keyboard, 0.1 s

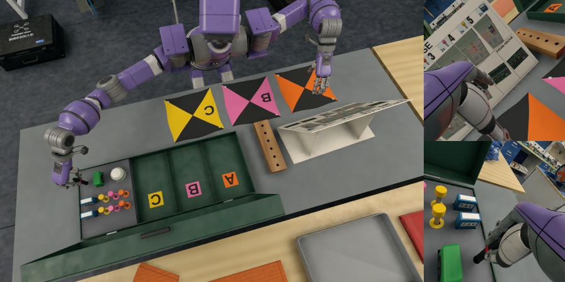R -565 914 205, 0 100 -1, -39 -1 -92, 7, tips 15 33 125, 25 55 126, 6 56 125, -10 43 56. L 434 871 639, 0 100 0, -6 0 100, 96, tips 15 12 123, 21 -106 124, 4 -106 125, -13 -107 122. Base. Camera 1022, -2 93 38, 100 2 0

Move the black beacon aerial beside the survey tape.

R> f2 x7
